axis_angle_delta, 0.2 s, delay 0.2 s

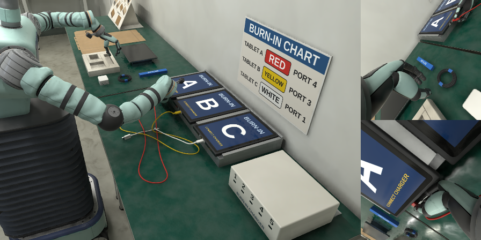R 596 -34 48, 15 98 -9, -5 -8 -100, 0, tips 10 34 104, 18 46 105, 0 47 105. L 436 278 133, 0 0 -100, -99 17 0, 20, tips 13 -23 104, 18 -55 105, 3 -56 105. Base. Camera 244 -1178 720, 30 76 -58, 93 -36 0

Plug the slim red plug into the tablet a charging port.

right position: -0.2 -0.1 0.0; rotation: 0.22 -0.36 -0.91 0.3; gripper: 0.0; thumb: 0.9 3.1 -1.8; index: -0.2 -2.3 -1.3; middle: 0.4 -1.2 -0.7
left position: 0.1 0.0 -0.1; rotation: 0.55 0.83 0.02 0.1; gripper: 2.1; thumb: 0.0 0.0 0.0; index: 0.0 0.0 0.0; middle: 0.0 0.0 0.0
base: 0.0 0.0 0.0
